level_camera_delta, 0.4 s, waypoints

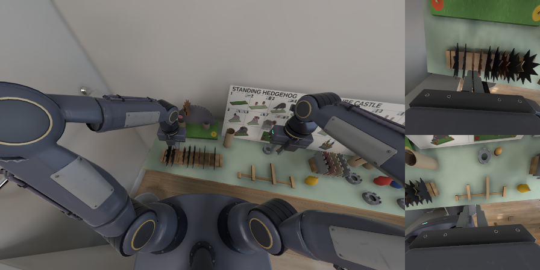R 282 456 249, 0 100 0, 98 0 -19, 16. L -125 551 329, 0 100 0, 100 0 -8, 2. Base. Head 0 54. Camera 682, 0 81 58, 100 0 0

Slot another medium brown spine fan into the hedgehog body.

R500500500 L507371529499501492498 B500500500 E500500
